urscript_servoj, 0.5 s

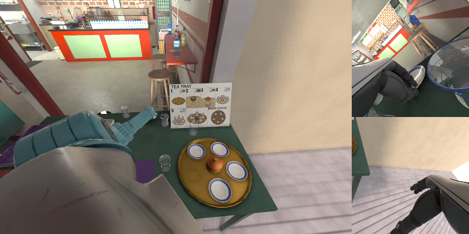R joints 3 31 -3 137 23 -95 24, 383 -277 211, 0 0 -100, 100 0 0, 96, tips 15 -12 123, 21 106 124, 4 106 125. L joints 11 41 11 51 -4 -40 60, 376 728 29, 8 20 -98, -37 -91 -21, 7, tips 15 -38 123, 21 -58 125, 5 -62 125. Torso joints 429. Base. Head 52 42. Camera 85 66 673, 46 59 -67, 79 -62 0
servoj([0.0609, 0.5485, -0.0493, 2.3906, 0.4027, -1.6550, 0.4234]) # right
rq_move(0) # right
set_thumb([0.015, -0.012, 0.123]) # right
set_index([0.021, 0.106, 0.124]) # right
set_middle([0.004, 0.106, 0.125]) # right
servoj([0.1952, 0.7138, 0.1977, 0.8902, -0.0686, -0.6945, 1.0460]) # left
rq_move(237) # left
set_thumb([0.015, -0.038, 0.123]) # left
set_index([0.021, -0.058, 0.125]) # left
set_middle([0.005, -0.062, 0.125]) # left
set_torso([0.429])
set_base([0.000, 0.000, 0.0000])
set_head([0.9077, 0.7333])

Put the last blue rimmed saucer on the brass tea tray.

servoj([0.1597, 0.7603, 0.1857, 0.9751, 0.0046, -0.7647, 1.0348]) # left
rq_move(255) # left
set_thumb([0.017, -0.050, 0.119]) # left
set_index([0.020, -0.047, 0.121]) # left
set_middle([0.005, -0.060, 0.124]) # left
set_base([0.000, 0.000, 0.0001])
